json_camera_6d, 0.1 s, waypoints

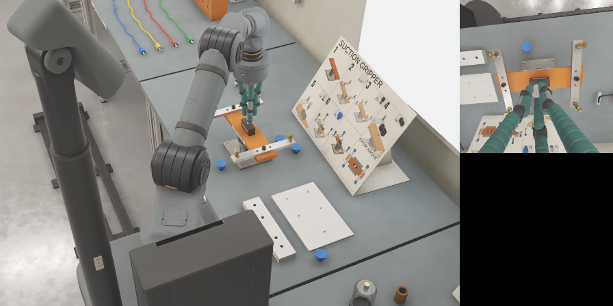R 58 -117 1772, 0 74 67, -88 -32 36, 16. Base. Camera 1273, 0 -74 -67
{"arm": {"position": [0.058, -0.117, 1.772], "rotation": [-0.477, 0.589, -0.652, -0.879, -0.317, 0.357], "gripper": 0.016}, "base": [0.000, 0.000, 0.000]}

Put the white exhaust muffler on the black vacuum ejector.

{"arm": {"position": [0.054, -0.119, 1.780], "rotation": [-0.477, 0.595, -0.648, -0.879, -0.324, 0.350], "gripper": 0.000}, "base": [-0.001, 0.000, 0.000]}
